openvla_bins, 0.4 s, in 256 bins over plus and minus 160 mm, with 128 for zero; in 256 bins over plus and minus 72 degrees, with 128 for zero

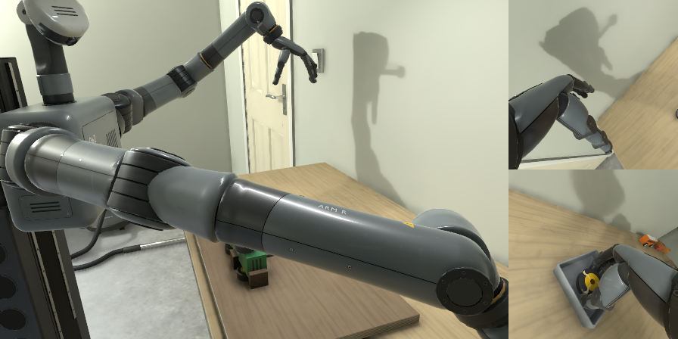R 318 272 422, 6 95 31, 89 10 -45, 50, tips 16 11 123, 26 78 125, 6 76 124, -14 42 57. L 126 -280 1131, 5 95 32, -100 7 -5, 96, tips 17 13 122, 29 -106 123, 6 -107 125, -18 -107 121. Camera 428, -5 -95 -32

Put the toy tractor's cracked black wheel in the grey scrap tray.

127 114 124 128 129 128 144 128 116 129 128 135 129 128 136 130 128 128 128 128 128 128 128 128 128 255 128 128 128 128 128 128 128 128 128 128 128 128
